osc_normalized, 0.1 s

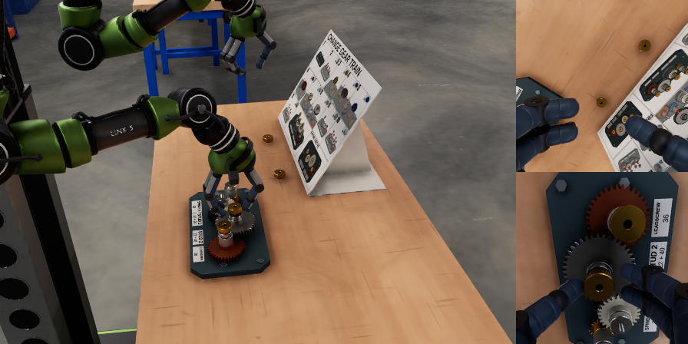R 353 -107 86, -2 0 -100, -100 -8 2, 33, tips 0 -26 145, 12 24 146, -12 24 146. L 419 202 252, 0 0 -100, 85 52 0, 38, tips 0 28 130, 12 -27 130, -12 -27 131. Base. Camera 327 -951 698, 8 84 -53, 99 -10 -2

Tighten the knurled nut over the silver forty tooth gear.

[0.000, 0.000, 0.000, 0.000, 0.000, 0.000, 0.48, 0.000, 0.000, 0.000, 0.000, 0.000, 0.000, 0.000, 0.000, 0.000, 0.000, 0.000, 0.000, 0.000, 0.000, 0.000, 0.41, 0.000, 0.000, 0.000, 0.000, 0.000, 0.000, 0.000, 0.000, 0.000, 0.000, 0.000, 0.000]
